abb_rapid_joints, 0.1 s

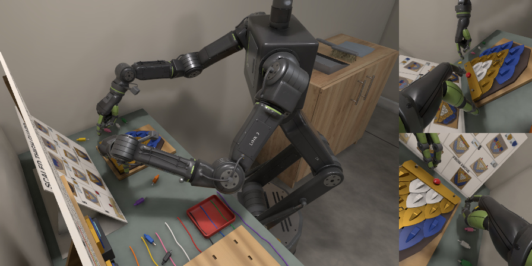R joints 58 2 -42 56 40 -65 -6, 642 12 61, 1 0 -100, 78 63 1, 0, tips 33 78 94, 28 110 121, 5 40 64, -10 37 59, -22 38 55. L joints 35 31 -14 82 72 -73 -45, 571 219 75, 15 -21 -97, -56 78 -26, 96, tips 16 10 124, 23 -101 126, 6 -100 126, -10 -40 66, -21 -39 59. Torso joints 407. Base. Camera 293 935 753, 0 -78 -63, -100 2 -2
T_ROB_R: MoveAbsJ [58.1,1.9,-42.2,56.0,40.2,-65.0,-5.8], vmax, fine, tool0;
T_ROB_R: g_MoveTo 0.0;
T_ROB_R: Set_thumb [33.2,77.9,94.0];
T_ROB_R: Set_index [28.4,109.8,121.1];
T_ROB_R: Set_middle [5.4,40.3,63.7];
T_ROB_R: Set_ring [-9.9,37.4,58.9];
T_ROB_R: Set_little [-21.8,37.8,54.7];
T_ROB_L: MoveAbsJ [35.0,30.9,-14.1,82.0,72.1,-72.6,-44.9], vmax, fine, tool0;
T_ROB_L: g_MoveTo 96.0;
T_ROB_L: Set_thumb [16.0,10.4,123.6];
T_ROB_L: Set_index [22.6,-101.3,125.7];
T_ROB_L: Set_middle [6.1,-100.3,125.7];
T_ROB_L: Set_ring [-9.8,-40.0,66.1];
T_ROB_L: Set_little [-21.5,-39.2,59.2];
Set_torso [406.7];
Set_base [0.0,0.0,0.0];

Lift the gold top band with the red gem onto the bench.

T_ROB_R: Set_thumb [33.0,78.1,94.3];
T_ROB_R: Set_index [28.7,109.4,121.6];
T_ROB_R: Set_middle [5.4,40.3,63.6];
T_ROB_R: Set_ring [-10.0,37.4,58.8];
T_ROB_R: Set_little [-21.6,38.0,54.8];
T_ROB_L: g_MoveTo 95.9;
T_ROB_L: Set_thumb [15.4,12.1,123.4];
T_ROB_L: Set_index [24.0,-106.3,124.3];
T_ROB_L: Set_middle [5.9,-106.6,125.5];
T_ROB_L: Set_ring [-9.8,-40.1,66.0];
T_ROB_L: Set_little [-21.3,-39.0,59.3];
Set_base [0.1,0.0,0.0];
